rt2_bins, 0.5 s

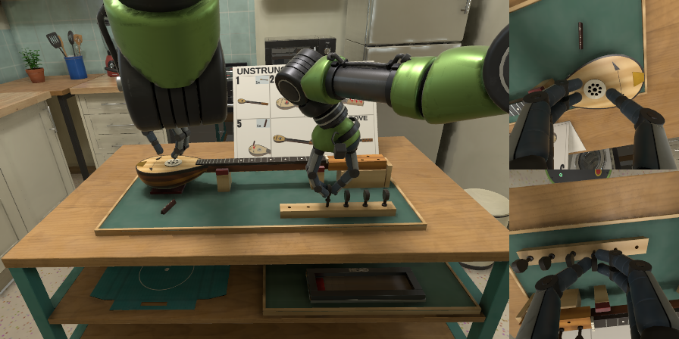R 485 46 956, 0 4 -100, -1 100 4, 4, tips 0 -11 144, 12 10 146, -12 10 145. L 599 411 1005, 0 0 -100, 35 94 0, 34, tips 0 26 145, 12 -25 146, -12 -25 147. Base. Camera -102 162 1289, 90 6 -44, 4 -100 -5

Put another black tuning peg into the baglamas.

0 140 124 144 128 128 153 255 128 128 128 128 128 128 128 128 128 128 128 128 128 128 128 187 128 128 128 128 128 128 128 128 128 128 128 128
